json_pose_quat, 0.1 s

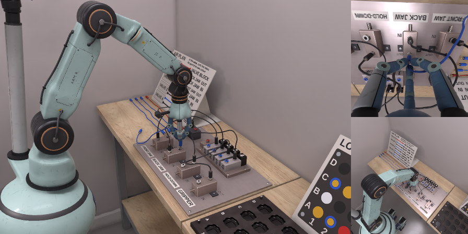R 419 -75 100, 0 0 -100, 61 79 0, 7, tips 0 -12 147, 10 6 147, -9 6 147. Camera -279 -1015 755, 53 73 -44, 81 -59 -2
{"arm": {"position": [0.419, -0.075, 0.100], "rotation": [0.001, -0.325, -0.946, 0.002], "gripper": 0.007, "thumb": [0.000, -0.012, 0.147], "index": [0.010, 0.006, 0.147], "middle": [-0.009, 0.006, 0.147]}}

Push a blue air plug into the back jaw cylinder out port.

{"arm": {"position": [0.419, -0.075, 0.097], "middle": [-0.009, 0.005, 0.147]}}
